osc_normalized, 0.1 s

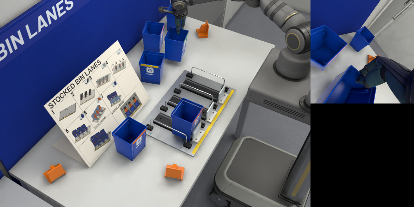R 600 -34 138, -3 22 -97, 14 -96 -23, 0, tips 13 34 104, 18 42 105, 5 44 105. Base. Camera -32 1212 1159, 35 -57 -74, -86 -52 -1

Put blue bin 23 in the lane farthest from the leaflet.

[-0.009, 0.006, 0.044, 0.000, 0.000, 0.000, 1.00, 0.000, 0.000, 0.000, 0.000, 0.000, 0.000, 0.000, 0.000, 0.000, 0.000, 0.000, 0.000]
